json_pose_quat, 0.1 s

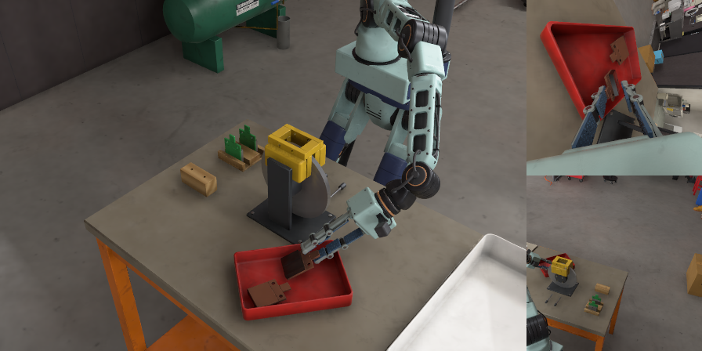R 668 360 861, 67 -44 -60, 51 -33 80, 34. Camera 1369 983 1839, -51 -58 -63, -74 67 -2
{"arm": {"position": [0.668, 0.360, 0.861], "rotation": [0.392, 0.787, 0.426, 0.212], "gripper": 0.034}}

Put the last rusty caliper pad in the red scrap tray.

{"arm": {"position": [0.663, 0.362, 0.867]}}
